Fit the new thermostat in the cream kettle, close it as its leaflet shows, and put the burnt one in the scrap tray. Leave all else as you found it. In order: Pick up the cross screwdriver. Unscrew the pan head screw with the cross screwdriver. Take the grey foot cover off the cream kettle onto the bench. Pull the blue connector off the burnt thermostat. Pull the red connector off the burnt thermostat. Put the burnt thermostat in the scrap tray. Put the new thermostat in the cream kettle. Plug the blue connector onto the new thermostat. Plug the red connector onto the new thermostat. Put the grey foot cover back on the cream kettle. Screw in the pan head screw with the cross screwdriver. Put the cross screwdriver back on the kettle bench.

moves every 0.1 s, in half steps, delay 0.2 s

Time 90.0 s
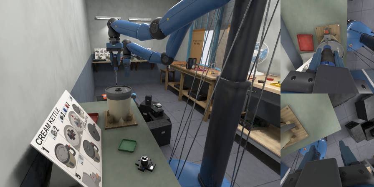C520 R477568538500600500503500600065e548530510 L462539490500600500600500492033e525488441

L500510498500450500500
L500510498500446500500
L500510498500444500500
L500510498500444500500
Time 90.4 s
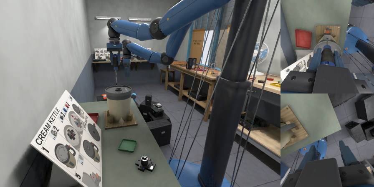C520 R477568538500600500503500600065e548530510 L462539490500600500599500514033e525488441

L500510500500444500500
L500510500500444500500
L502510500500444500500
L502510498500444500500
